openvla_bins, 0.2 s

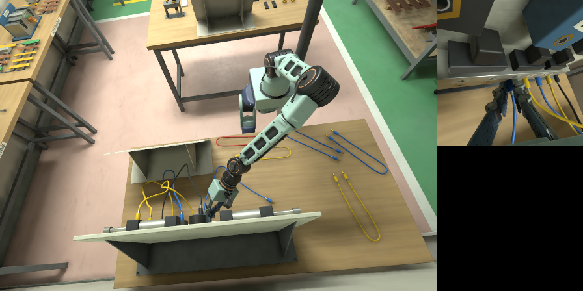R -49 298 860, -44 81 40, -83 -19 -52, 13. Base. Camera 967, -11 -45 -89

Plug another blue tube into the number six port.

128 128 128 129 128 128 48 128 128 128
